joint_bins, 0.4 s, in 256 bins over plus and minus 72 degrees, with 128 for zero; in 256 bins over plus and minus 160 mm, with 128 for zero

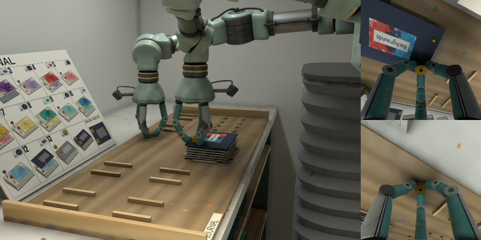R joints 86 7 -106 47 -108 90 -78, 639 -85 25, 0 0 -100, 1 -100 0, 20, tips 0 -19 146, 15 9 147, -15 9 147. L joints 103 17 -119 105 -104 74 -157, 457 57 64, 0 0 -100, -78 63 0, 20, tips 0 19 147, 16 -9 146, -15 -9 146. Torso joints 337. Base. Camera 201 937 325, 31 -92 -23, -95 -32 0

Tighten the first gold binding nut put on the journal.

128 128 128 128 128 128 128 9 128 128 128 128 128 128 128 128 128 122 131 136 128 120 137 205 50 128 132 129 131 125 129 125 126 129 128 128 128 128
